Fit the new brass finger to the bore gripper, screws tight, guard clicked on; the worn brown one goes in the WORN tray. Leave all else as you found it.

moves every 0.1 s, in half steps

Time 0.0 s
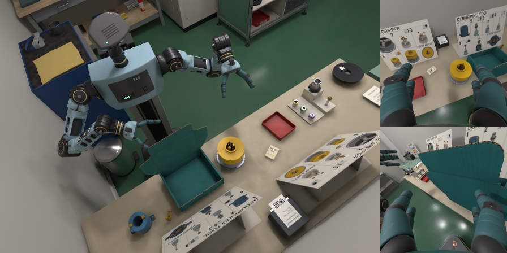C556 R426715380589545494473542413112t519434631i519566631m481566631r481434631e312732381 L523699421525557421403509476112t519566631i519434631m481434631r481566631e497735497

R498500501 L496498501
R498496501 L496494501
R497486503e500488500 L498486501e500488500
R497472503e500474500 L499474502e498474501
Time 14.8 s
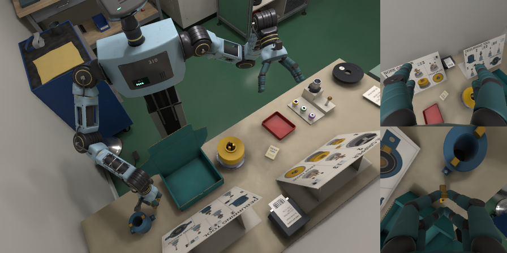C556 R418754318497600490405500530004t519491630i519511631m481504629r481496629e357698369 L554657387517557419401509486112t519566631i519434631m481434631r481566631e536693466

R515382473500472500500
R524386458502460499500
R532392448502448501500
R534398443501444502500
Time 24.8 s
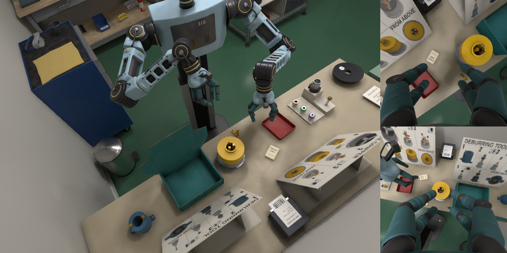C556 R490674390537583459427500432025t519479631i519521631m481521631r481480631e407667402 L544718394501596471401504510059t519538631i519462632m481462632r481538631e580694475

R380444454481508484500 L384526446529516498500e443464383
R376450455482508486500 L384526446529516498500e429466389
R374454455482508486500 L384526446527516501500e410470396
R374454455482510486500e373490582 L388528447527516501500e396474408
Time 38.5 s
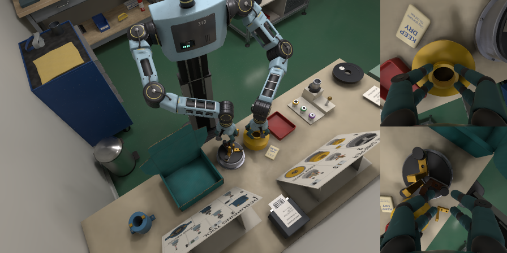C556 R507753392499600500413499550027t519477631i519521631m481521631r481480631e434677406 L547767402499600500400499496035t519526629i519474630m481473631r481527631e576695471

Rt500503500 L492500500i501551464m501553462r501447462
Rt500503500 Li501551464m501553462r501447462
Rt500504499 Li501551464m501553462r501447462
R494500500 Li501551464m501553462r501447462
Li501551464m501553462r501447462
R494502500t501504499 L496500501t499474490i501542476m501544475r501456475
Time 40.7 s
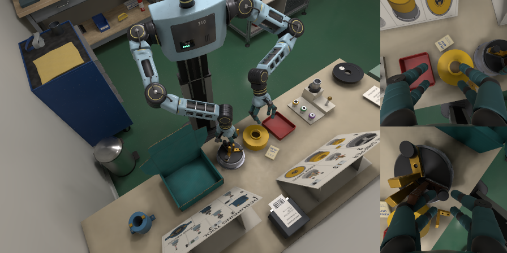C556 R506760393500600500415501553026t519479631i519521631m481521631r481480631e435680408 L555743412516589458407500464056t519536631i519464631m481464631r481536631e592686494

L506484513484488496500
L502492508
hold
L498498501
hold
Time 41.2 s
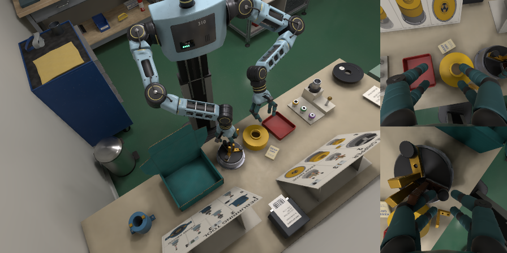C556 R507760393501600500415501553026t519479631i519521631m481521631r481480631e435681408 L556741413519587454408499461056t519536631i519464631m481464631r481536631e593685497

Rt500504500i500495500m500495500r500505500
hold
Rt500504500i500495500r500505500
Rt500505500i500496500m500496500r500504500
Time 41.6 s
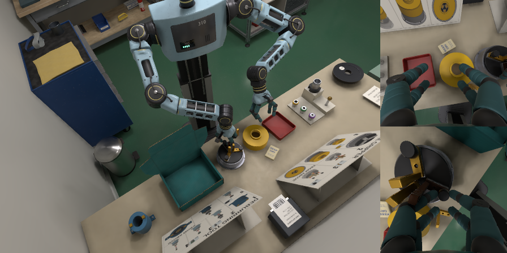C556 R507760393501600500415501553018t519482631i519517631m481516631r481484631e435681408 L556741412519587454408499461056t519536631i519464631m481464631r481536631e593685496

R494498502502490499500t500504499i500493498m500495498r500506498
R488500503500450500500t500516492i500474487m500476488r500524487
R481500505499404498500t500526485i500460473m500463475r500537474
R476498504499368498500t500526485i500461473
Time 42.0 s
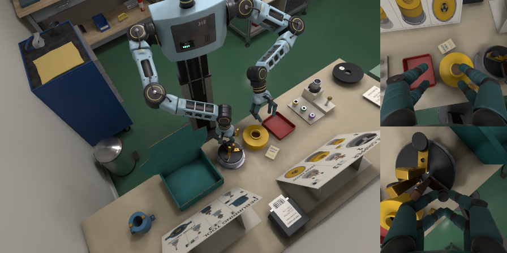C556 R505760393501600500402501521012t519485630i519514630m481505627r481495627e434680407 L556741412519587454408499461056t519536631i519464631m481464631r481536631e593685496

R473498501499354498500t500526486i500463474m500472480r500528480
R472498497500352500500i500463475
R473498493498352501500t500525487m500473481r500527481
R474498488498350501500i500464476
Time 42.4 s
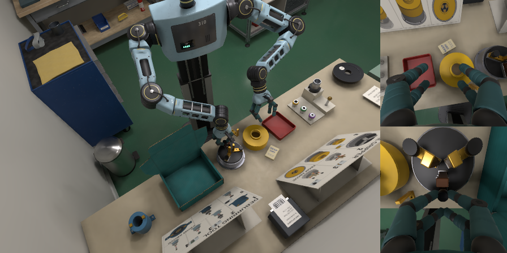C556 R502760393501600500422501438012t519485630i519513630m481505627r481496627e431677405 L556741412519587454408499461056t519536631i519464631m481464631r481536631e593685497

R477498483498350501500
R482498480500350500500
R484498479500360500500
R488498485500400500500
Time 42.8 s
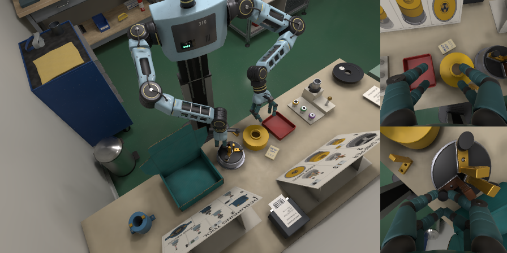C556 R500760390501600501497501400012t519485630i519514630m481505627r481496627e430674404 L556742413519587454408499461056t519536631i519464631m481464631r481536631e593685496

R489498491i500464477m500474482r500526482
hold
hold
hold
Rt499519492i500472485m500480488r500520488
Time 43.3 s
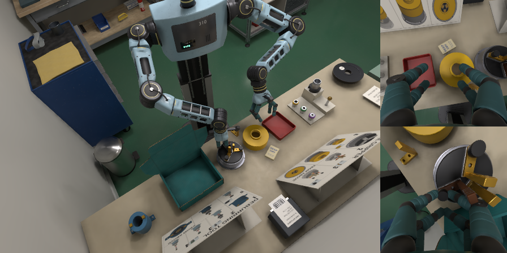C556 R500760389501600500511500401013t520485630i519514630m481505627r481496627e431674404 L556741413519587454408499461056t519536631i519464631m481464631r481536631e593685496

R489498499500510500500t500507498i500490496m500493497r500507497
R489498507500550500500t500499500i500501500m500501500r500499500
R492498515500598500500t500498500i500503500m500502500r500498500
R497498519500634500500i500502500
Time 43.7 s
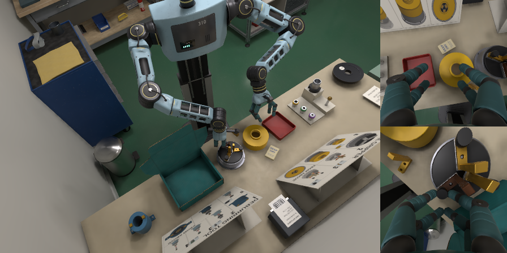C556 R499760390501600500476500403019t520481631i519516631m481508628r481493628e430674404 L555741412519587454408499461056t519536631i519464631m481464631r481536631e593685496

R506498521502648499500
R513500519502650499500t500502499
R519500516502650499500
R522500511500650500500t500504499
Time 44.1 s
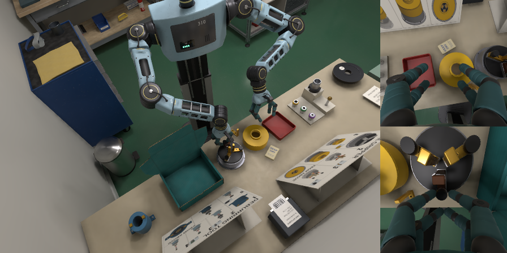C556 R502760393501600501409501458020t520480630i519516631m481508627r481493628e430677405 L556741413519587454408499461056t519536631i519464631m481464631r481536631e593685496

R521498507500650500500t500504499
R519498503500650500500t500503499
R518498499502640499500
R512500499502600499500
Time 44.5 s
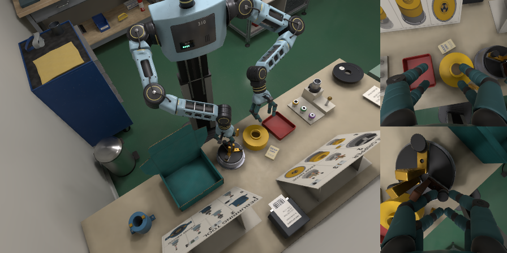C556 R506760393501600501409501542018t520483630i519516631m481508627r481493628e433680407 L555741412519587454408499461056t519536631i519464631m481464631r481536631e593685496

hold
hold
hold
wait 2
R496498501t499498501m500507503r500494503
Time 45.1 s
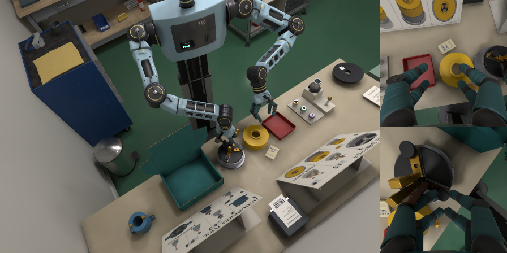C556 R507760393501600500415501553018t520483630i519517631m481508627r481493628e434681408 L556741412519587454408499461056t519536631i519464631m481464631r481536631e593685496

R496498501500492500500t499511496i500480491m500488495r500513495
R490498503500452500500t499524488i500462476m500470480r500530479
R483498505498404501500t500531480i500455463m500460466r500539465
R476498504498368499500t500526486i500461472m500468475r500531475
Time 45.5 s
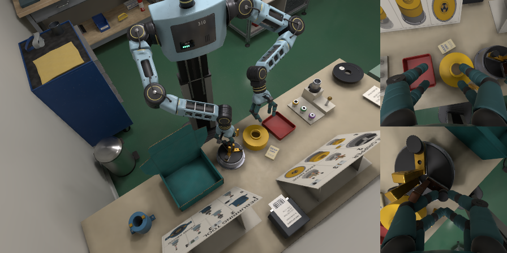C556 R505760393501600500405501532012t519485629i519513630m481505627r481496627e434680407 L555741412519587454408499461056t519536631i519464631m481464631r481536631e593685496

R474496503498354499500t500521490i500467479m500474482r500526482
R474496497500350500500t500523489i500465477m500472480r500527480
R475496492500350500500t500524488i500463475m500470478r500529478
R476498488500350500500i500465477m500471480r500529479
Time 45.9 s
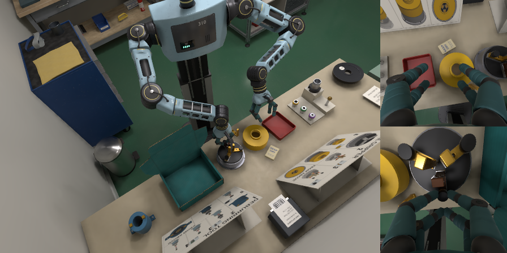C556 R502760393501600500415501447012t519484629i519513630m481505627r481496627e431677405 L556741412519587454408499461056t519536631i519464631m481464631r481536631e593685497

R479498485498350501500t500523489i500466478m500472481r500528480
R483498482498350499500i500467479m500473481r500527481
R486498479498360501500
R490498484500400500500t499521490i500468481m500474483r500525483
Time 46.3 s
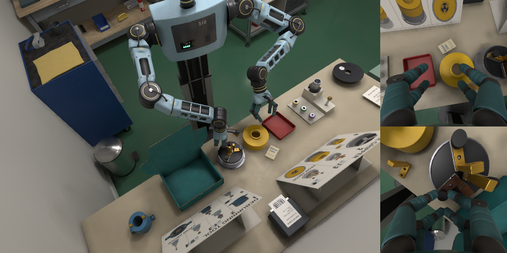C556 R500760390501600500488500401012t520484629i519513630m481505628r481496627e430674404 L556742413519587454408499461056t519536631i519464631m481464631r481536631e593685497

hold
R491498496500484500500i500469482m500476484r500524484
R489498499t499520491
Ri500470482r500523484
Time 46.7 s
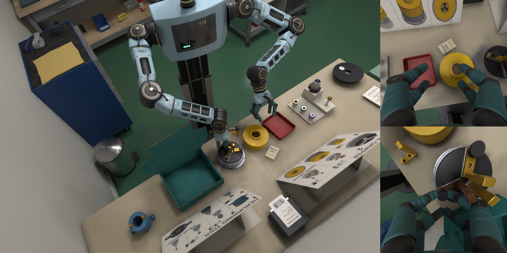C556 R500760389501600501511500401013t519484629i519513630m481505628r481496628e431674404 L556741413519587454408499461056t519536631i519464631m481464631r481536631e593685496

Rt499515494i500477488m500482489r500518489
Rt500505498i500492497m500494497r500506497
R490498501500510500500t500499500i500501500m500501500r500499500
R489498507500552500500t500498500i500502500m500502500r500498500
R494498516500598500500
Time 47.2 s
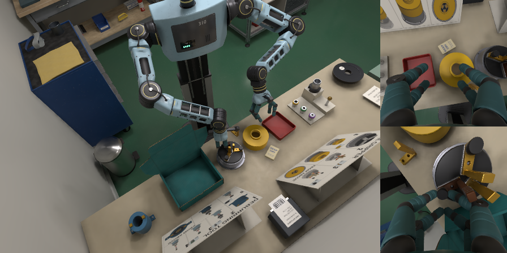C556 R499760389501600500503500400018t519481630i519515630m481508628r481493628e430674404 L555741412519587454408499461056t519536631i519464631m481464631r481536631e593685496

R502498522500634500500
R510500522500646500500
R515500519502648499500t500502499
R519500516502650499500t500503499
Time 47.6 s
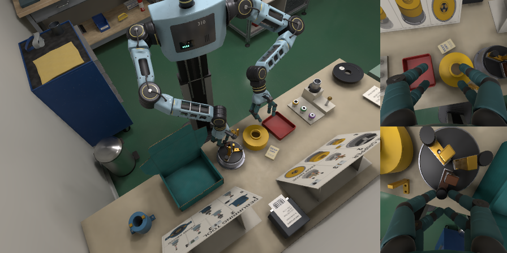C556 R501760392501600500429501430019t519480630i519516630m481508628r481493628e430676405 L555741412519587454408499461056t519536631i519464631m481464631r481536631e593685496

R518498512502650499500
R519498507500650500500
R519498503500648500500t500502500
R520498499500640500500
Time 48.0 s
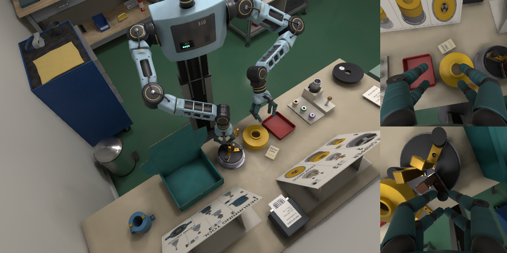C556 R505759394501600500401501512018t519482629i519516630m481508628r481493628e433679407 L555741412519587454408499461056t519536631i519464631m481464631r481536631e593685496

R512498499502600499500
R506500498500552500500
hold
hold
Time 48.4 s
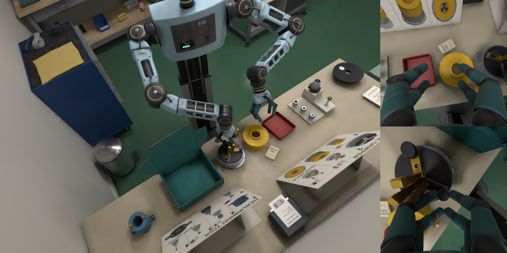C556 R507759393501600500415501553017t519483629i519517630m481508628r481493628e435680408 L556741412519587454408499461056t519536631i519464631m481464631r481536631e593685497

hold
Ri500498499
Rt500500499
R496500499
hold
Rt501499500i500497500
R496498499
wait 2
Rt499500502i500501500m500506503r500493503
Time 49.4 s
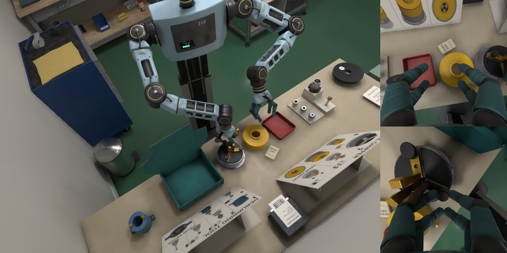C556 R506760393501600500415501553017t520482629i519516630m481508628r481493628e434680408 L556741413519587454408499461056t519536631i519464631m481464631r481536631e593685496

R496500499500492500500
R490500503500450500500t499501502
R483500505500404500500t499503501i500501500
R476498504499368498500t500506498i500490497m500491497r500509497
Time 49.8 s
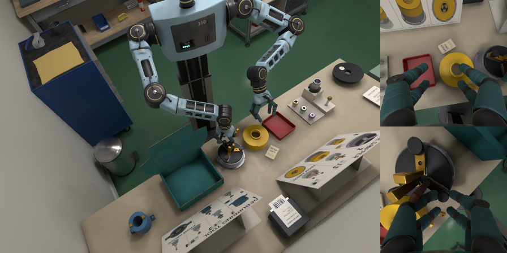C556 R505760393500600500405500531018t519483631i519517631m481514631r481486631e434680407 L556741412519587454408499461056t519536631i519464631m481464631r481536631e593685496

R474498503499354498500t500519491i500470485m500471484r500529484
R473498499500352500500t500527484i500461474m500461472r500539472
R474498497500352500500t499522488i500471482m500474482r500526482
R475498492500352500500t499517492i500478488m500480488r500520488
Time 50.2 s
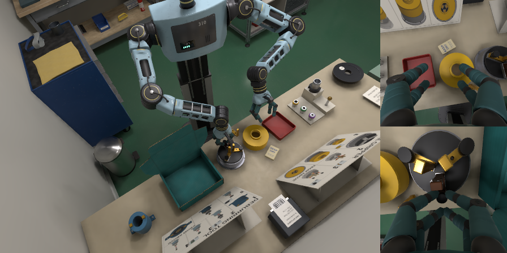C556 R502760392501600500415501447009t519485630i519510629m481505628r481495628e431677405 L556742412519587455408499461056t519536631i519464631m481464631r481536631e593684497

R477496490498350501500t499514494i500482491m500484491r500516491
R479496485498350501500t499513495i500484493m500485492r500515492
R481498484498358501500t499513495i500485493m500486492r500514492
R482498488500400500500i500486493m500487493r500513493
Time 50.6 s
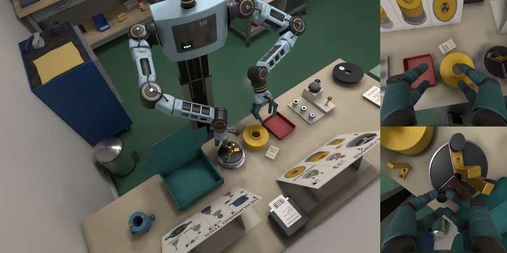C556 R501760389501600500488500401011t519484630i519511629m481505628r481495628e430674404 L556742413519587454408499461056t519536631i519464631m481464631r481536631e593685497

Rt499512496m500488494r500512494
R482498496t499511496i501487494m500489494r500511494
Rt499510496r500510495
R485498498499500502500t499509496i500487494m500490495r500509495
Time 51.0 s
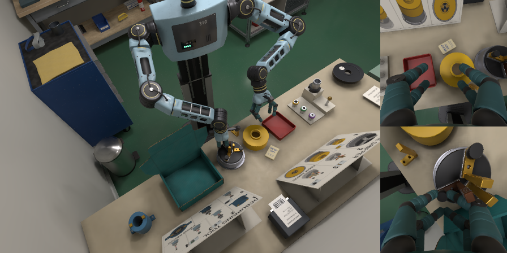C556 R501760389502600501511500401012t520484630i519513630m481506628r481494628e430673404 L556742413519587454408499461056t519536631i519464631m481464631r481536631e593685496

Rm500491496r500509496
hold
R485500498t499508497i500490495m500492496r500508496
Rt500503500i500496499m500497499r500503499
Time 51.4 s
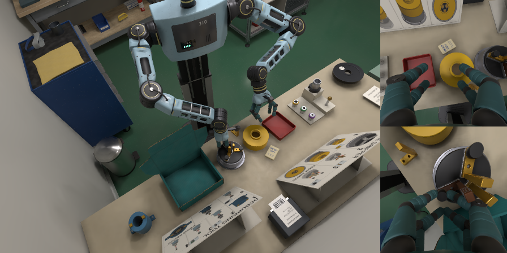C556 R501759389501600500511500401013t520483630i519513630m481506628r481494628e430673404 L556742413519587454408499461056t519536631i519464631m481464631r481536631e593685496

R485500500500510500500t500499500i500501500m500501500r500499500
R489500507500552500500t500498500i500503500m500503500r500497500
R498500515502598499500i500502500
R506498521502634499500
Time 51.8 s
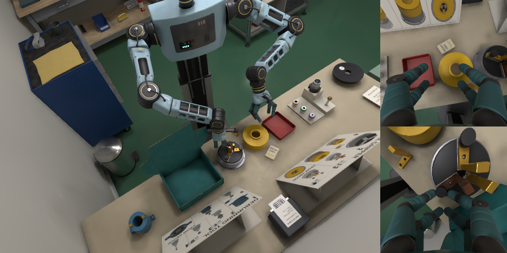C556 R499760389501600500486500401020t520479631i519515630m481508629r481492629e429674404 L555741412519587454408500461056t519536631i519464631m481464631r481536631e593685496

R513498524502646499500
R516498521501650502500t500502499
R517500516501650502500
R518500512502650499500t500502499
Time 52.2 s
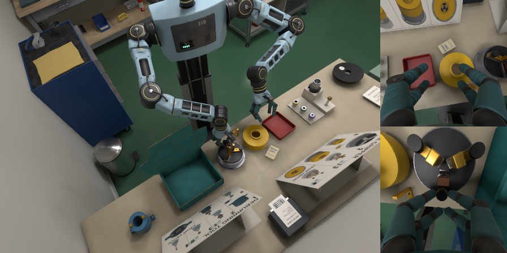C556 R502760393500600500415501448019t520480630i519515630m481509629r481491629e431677405 L556741412519587454408499461056t519536631i519464631m481464631r481536631e593685497

R519498507500650500500t500501500
R519498503500650500500t500500501
R518498497500640500500
R512500499500598500500t500502500
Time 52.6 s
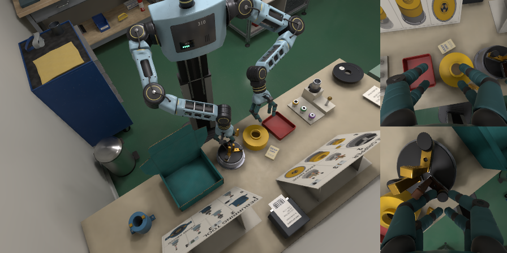C556 R505759393500600500406500533019t520480631i519516630m481509629r481491629e434680407 L555741412519587454408499461056t519536631i519464631m481464631r481536631e593685497

R506500500500552500500
hold
Rt500502500
hold
Rt499504501i500501501m500506503r500494503
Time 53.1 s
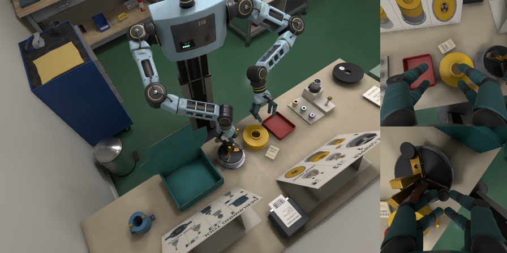C556 R507759393500600500416500554018t520483631i519517630m481509629r481491629e435680408 L556741413519587454408499461056t519536631i519464631m481464631r481536631e593685497

R496498501499498498500t499508497i500486495m500490497r500509497
R496498501499490498500t499518491i500471485m500476486r500524486
R489498505499450498500t500519489i500468482m500472482r500528482
R483498507500404500500t500513494i500477489m500484491r500516491
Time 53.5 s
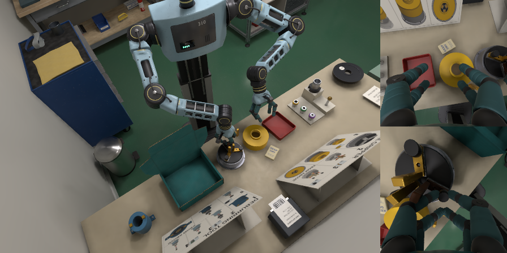C556 R506760393501600500408501540012t519485629i519514630m481505628r481495628e434680408 L555741412519587454408499461056t519536631i519464631m481464631r481536631e593685496

R477498506500368500500t500506498i500487495m500493497r500507497
R474496503498354501500t500508497m500492496r500508496
R474498497498352501500t500510496i500484493m500489494r500511494
R475498492498350501500t499512495i500482492m500487493r500513493
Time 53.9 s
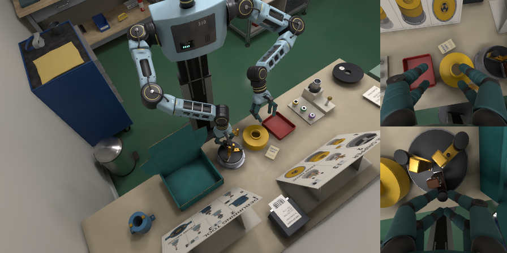C556 R502760393501600500410501457013t519484630i519513630m481505628r481494628e431677406 L556742412519587454408499461056t519536631i519464631m481464631r481536631e593685497

R476498488500350500500t499515494i500481490m500484491r500516491
R479498485500350500500i500480490
R482498480500352500500
R486498479498360501500
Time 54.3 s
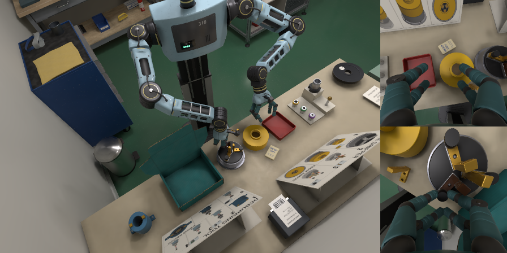C556 R501760390501600500478501402013t519484630i519513630m481505628r481494628e430674404 L556742412519587454408499461056t519536631i519464631m481464631r481536631e593685497

R488498485498402501500
R489498491498448501500
hold
R489498497500498500500
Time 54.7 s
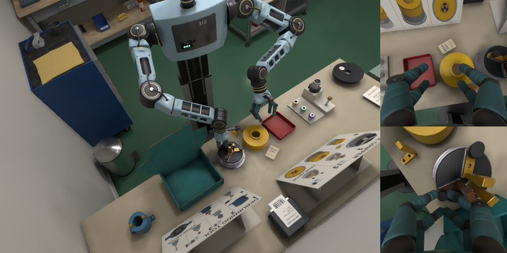C556 R501760389501600500512500401013t519484630i519513630m481505628r481494628e431673404 L556742413519587454408499461056t519536631i519464631m481464631r481536631e593685496

hold
Rt500511496i499485494m500488494r500512494
Rt500504499i500495498m500496498r500504498
R489498499500512500500t500499500i500501500m500501500r500499500
R489498507500552500500t500498500i500502500m500503500r500497500
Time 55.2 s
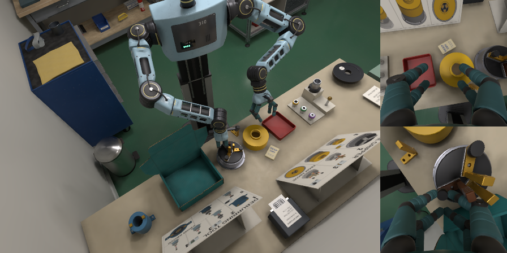C556 R500759389501600500510500401016t520482630i519515630m481506628r481493628e430673404 L556741413519587454408499461056t519536631i519464631m481464631r481536631e593685496

R496498516500600500500m500502500r500498500
R504500522502634499500
R510500522502646499500
R513500519502648499500t499502499
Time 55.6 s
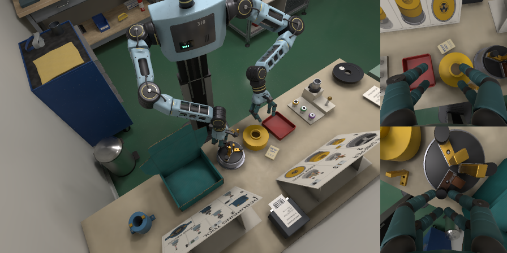C556 R500759392501600500446501416020t520480631i519516630m481508628r481491628e430675405 L555741412519587454408499461056t519536631i519464631m481464631r481536631e593685496

R517498516501650502500
R518498512501650502500
R519498507500650500500
R519500503500650500500
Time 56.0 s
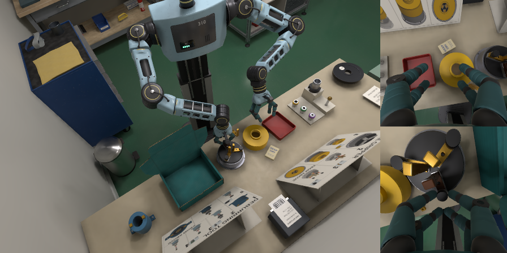C556 R504759394501600500401501490019t519481630i519516630m481508628r481491628e432678406 L556741412519587454408499461056t519536631i519464631m481464631r481536631e593685497

R520498497500642500500
R514498498502600499500
hold
R500500500499516498500t501502501
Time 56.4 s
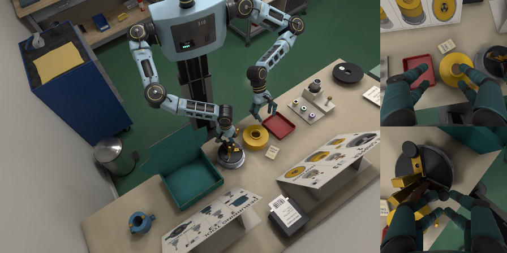C556 R507759393501600501415500553019t519481630i519517630m481508628r481491628e435680408 L555741412519587454408499461056t519536631i519464631m481464631r481536631e593685497

Rt501502500i500499499
R496500501
Rt500501500i500498499
hold
Rt499499501i500501501m500504502r500496502
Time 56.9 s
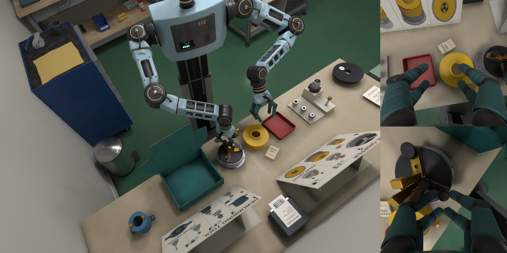C556 R507759393501600500416501554018t519483630i519517630m481508629r481491628e434680408 L556741412519587454408499461056t519536631i519464631m481464631r481536631e593685497

Rt499510496i500483494m500487494r500513495
R497498503500490500500t499522489i500468482m500472482r500528482
R491498505500450500500t500526485i500462474m500466474r500534474
R483498507498402501500t500522489i500466479m500472480r500528480
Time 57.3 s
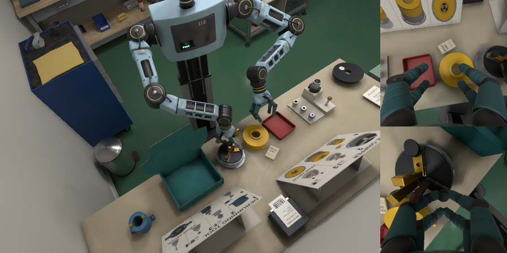C556 R506760393501600501408501540012t519486629i519514629m481505627r481495627e434680408 L555741412519587455408499461056t519536631i519464631m481464631r481536631e593685497

R477498506498368501500t500521490i500468481m500473482r500526482
R474496503498354501500t500520490i500470482m500475483r500525483
R475496499500352500500t500519491i500471483m500476484r500524484
R473498493500350500500i500472484m500477485r500523485
